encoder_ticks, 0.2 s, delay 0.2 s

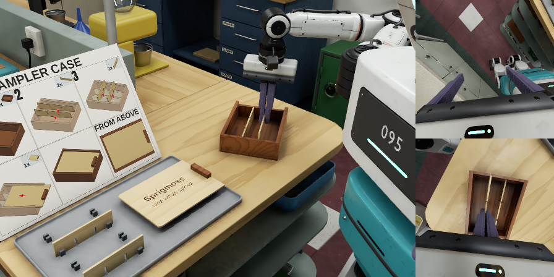R joints 91 138 -86 131 91 -94 -69, 128 -524 62, 0 -3 -100, 88 -47 2, 3. L joints 8 129 37 117 -33 103 -135, 248 279 331, 0 0 -100, 0 -100 0, 128. Torso joints 356. Base. Camera 526 455 638, -20 -83 -53, -97 23 1
3084,3622,1070,3544,3083,983,1265,3,2140,3516,2467,3381,1672,3221,514,128,356,0,0,2048

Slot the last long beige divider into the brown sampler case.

3085,3622,1050,3531,3084,994,1256,0,2139,3519,2469,3379,1674,3221,514,128,356,0,0,2048
